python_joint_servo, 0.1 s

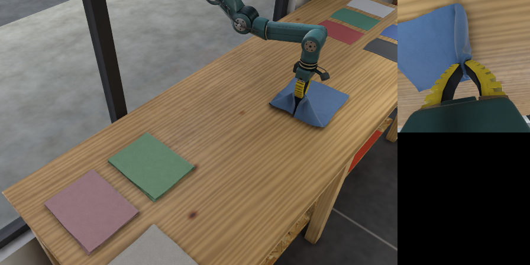R joints -12 -31 71 60 -1 -100 7, 345 7 106, 0 -2 -100, 8 -100 2, 5. Torso joints 495. Base. Camera 834 -1114 1026, -49 52 -70, 74 68 -1
arm.servo_j([-0.207, -0.537, 1.242, 1.040, -0.015, -1.748, 0.122])
arm.gripper.move(0.005)
torso.move(0.495)
base.move(0.000, 0.000, 0.000)

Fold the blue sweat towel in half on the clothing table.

arm.servo_j([-0.339, -0.539, 1.253, 1.052, -0.008, -1.773, 0.256])
arm.gripper.move(0.006)
